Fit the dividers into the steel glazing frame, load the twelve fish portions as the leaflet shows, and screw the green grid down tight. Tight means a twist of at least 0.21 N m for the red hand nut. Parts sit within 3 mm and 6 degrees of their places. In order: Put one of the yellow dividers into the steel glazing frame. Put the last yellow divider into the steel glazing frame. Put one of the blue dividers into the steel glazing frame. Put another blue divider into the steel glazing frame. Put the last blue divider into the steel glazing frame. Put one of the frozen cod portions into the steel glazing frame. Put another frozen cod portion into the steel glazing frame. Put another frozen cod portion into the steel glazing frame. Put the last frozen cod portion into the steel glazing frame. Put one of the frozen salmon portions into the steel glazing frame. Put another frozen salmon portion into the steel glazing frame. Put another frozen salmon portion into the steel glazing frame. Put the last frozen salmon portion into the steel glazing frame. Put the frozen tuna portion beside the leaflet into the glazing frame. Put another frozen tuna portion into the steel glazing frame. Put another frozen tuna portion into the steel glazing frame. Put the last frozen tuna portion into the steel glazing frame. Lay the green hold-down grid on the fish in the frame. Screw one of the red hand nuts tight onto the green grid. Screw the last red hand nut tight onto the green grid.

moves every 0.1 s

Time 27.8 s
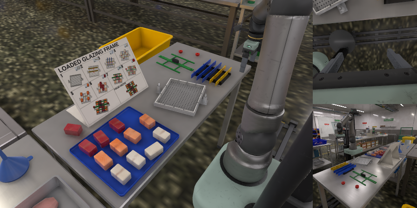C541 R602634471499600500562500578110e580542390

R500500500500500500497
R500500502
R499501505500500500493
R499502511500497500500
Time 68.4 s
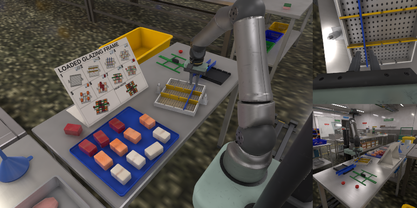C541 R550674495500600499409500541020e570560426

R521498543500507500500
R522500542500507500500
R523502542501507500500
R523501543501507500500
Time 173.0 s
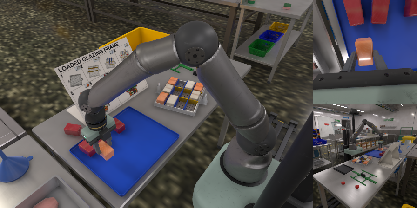C541 R451667382499600501566500575041e523557368

R532483527499506500500
R536492531499509500500
R537497533500512500500
R537499532500515499500
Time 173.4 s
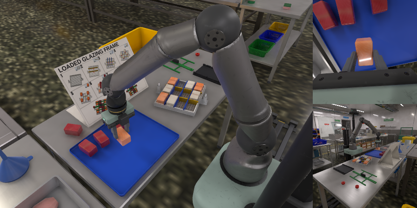C541 R467664396499600500577501564041e534550372

R536499531500517499500
R536499532500518500500
R537498531500517500500
R538499530500517499500
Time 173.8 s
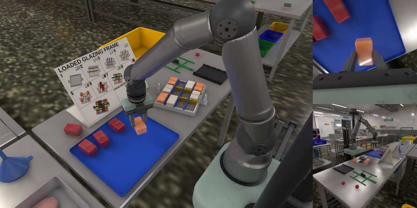C541 R483664410499600500591501541041e542547375

R537499530501517499500
R536500530501517500500
R537501529500517500500
R538501529500517500500
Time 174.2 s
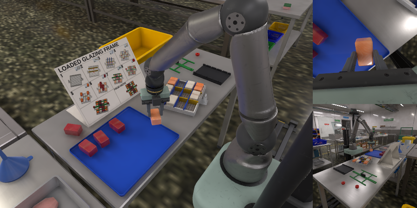C541 R497664422499600500598501519041e549544378

R538501529500517500500
R537502529500517499500
R535501530500517499500
R535500530500517500500
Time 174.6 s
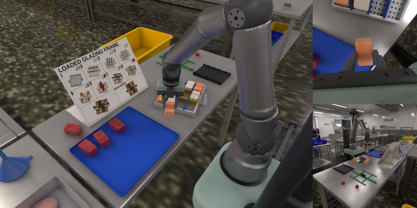C541 R515664437500600500599501489041e553544382

R535499529500517500500e501501507
R535500529500516500500
R534500530501513499500
R534501531501510499500
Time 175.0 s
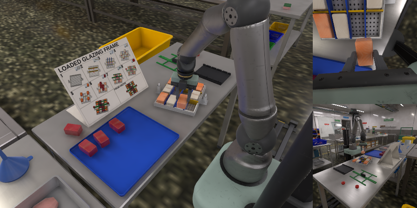C541 R531665450500600501594500467041e553544386

R529504527500506500500
R525509521500503500500
R518513514
R511515509
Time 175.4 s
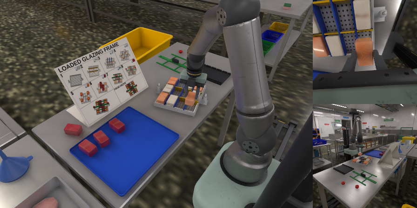C541 R540669459500600501593500463041e551547393

R505513505
R502510502
R501507501
R500506500
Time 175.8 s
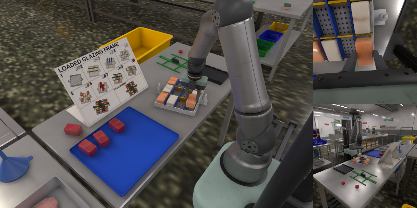C541 R541674460500600501593500463041e549549397

R499503500
hold
hold
R500502500
R500504501
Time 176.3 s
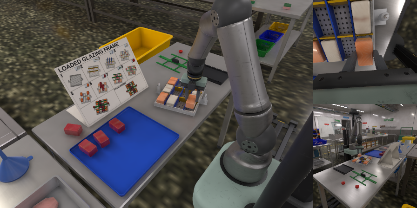C541 R541674460500600501593500463041e548549398

R500505501
R500507500
R500509499
R500510500
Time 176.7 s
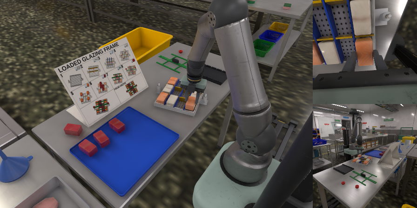C541 R541678460500600501593500463041e546551400

R500509500
R500507500
R500505500
R500504500
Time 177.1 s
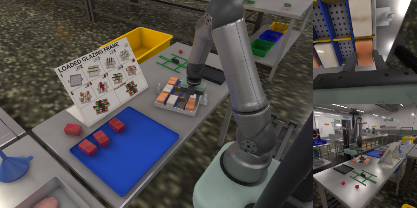C541 R541681460500600501593500463041e545552402

hold
hold
hold
R499500500500500500515
hold
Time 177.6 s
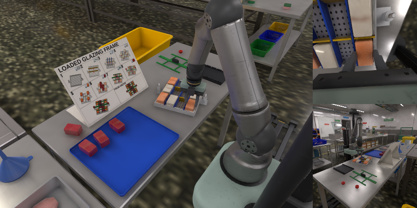C541 R541682460500600501593500463047e545552403

hold
hold
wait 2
R500500500500500500540
R500500500500500500540
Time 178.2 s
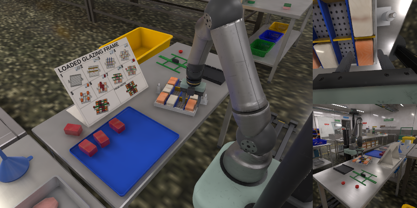C541 R541682460500600501593500463077e545552403

R500500500500500500540
R500500500500500500514
hold
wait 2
R498500501
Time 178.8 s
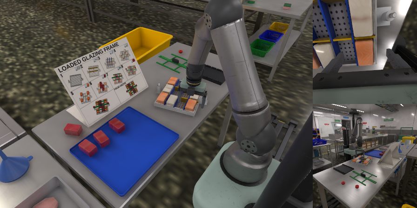C541 R541682460500600501593500463106e545552403

R495500502
R494500503
R494500503
R495500502
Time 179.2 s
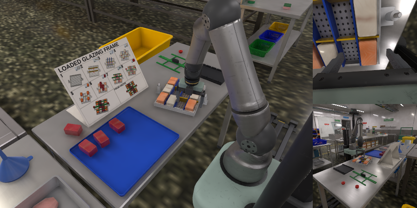C541 R538682461500600501593500463106e544553403

R497500501
R498499501
hold
R498500501
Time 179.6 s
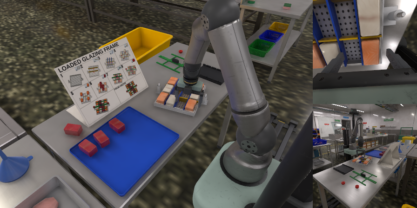C541 R537681461500600501593500463106e543553403

hold
hold
hold
R501497500
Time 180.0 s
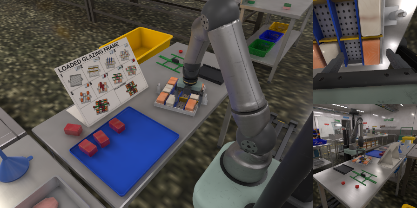C541 R537681461500600501593500463106e543553403

R501494500
R501491500
R501488499
R498483496
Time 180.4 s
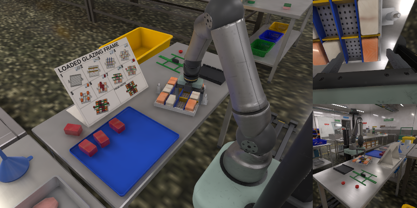C541 R537677461500600501593500463106e545552401

R492480493500500500497
R481481489500500500497
R471485485
R463491482500499500500
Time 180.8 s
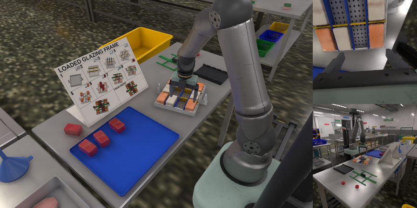C541 R528669455500600501593501463103e547548393

R459497480500498500497
R456501480
R456502480500498500500
R456502480499497500500
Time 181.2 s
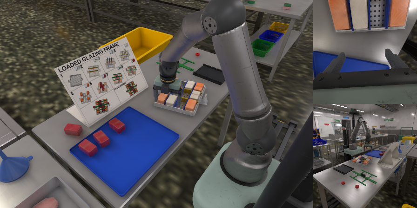C541 R508669446500600501594500466100e541549388

R455501479500497500497
R456500479500498501496
R456499478500498501500
R456499479500498500500
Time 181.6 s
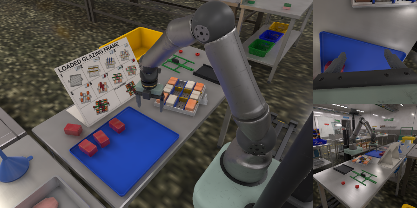C541 R489669437500600501595500469096e534551383

R454500479500497500497e478510488
R453501478500497500500
R454501476500498501500
R455501477500498501500
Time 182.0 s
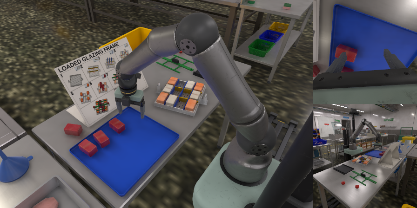C541 R468669426500600501596500473093e525556378

R457500479500497500497
R457499479500497500500
R455498479500498501497
R453500481500498501500
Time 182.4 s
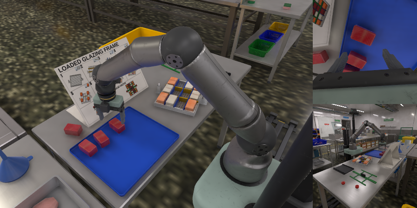C541 R449669417500600501597501477087e516563375

R452502484500497500500
R451501488500497500500
R452500493500498501497
R454500500499498501496
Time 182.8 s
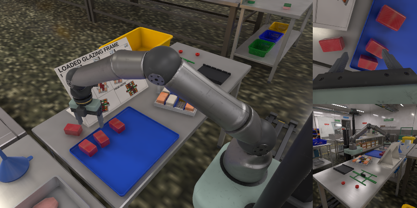C541 R427669412500600501598500480083e504575374

R454501508499498500500
R455505515500498500500
R459509519
R468514517
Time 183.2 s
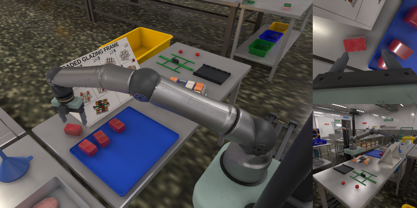C541 R409672419501600501598499483083e492596383

R477519512
R486520506
R494518502
R498514501
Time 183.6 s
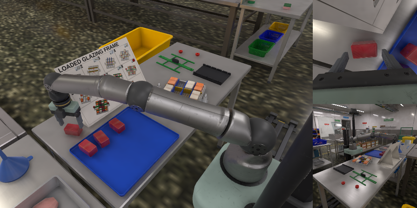C541 R404680421500600501598500483083e488611389

R499511500
R500510501
R501508501
R500504501
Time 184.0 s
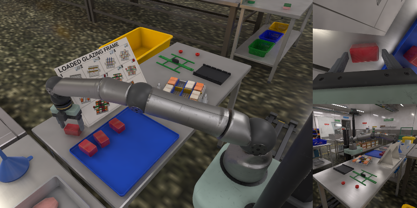C541 R404684421500600501598500483083e488613389

hold
R500500500
hold
R500500500500500500497
hold
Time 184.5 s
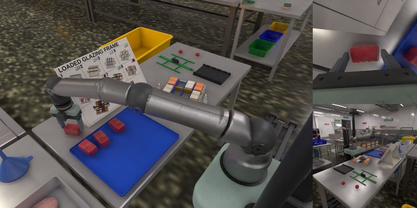C541 R404684421500600501598500483080e488613389

R500500500500500500497
hold
R500500500500500500497
hold
